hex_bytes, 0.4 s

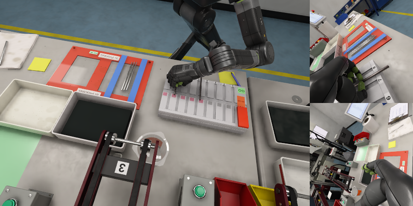R -39 151 710, 25 19 -95, -90 40 -15, 96, tips 15 -12 123, 21 106 124, 4 106 125, -13 107 122, -28 104 102. L 118 595 487, -12 99 2, 98 12 -17, 0, tips 17 -37 105, 19 -53 108, 6 -44 71, -10 -40 62, -21 -39 56. Camera 641, 5 83 55, 100 -5 0

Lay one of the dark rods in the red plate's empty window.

8018048038008008000008008008008008008008008008008008008008008008008037D86D4800800800FFF8097E67EE80A8127ED8017FF7EA8018017EA7FA8027EC
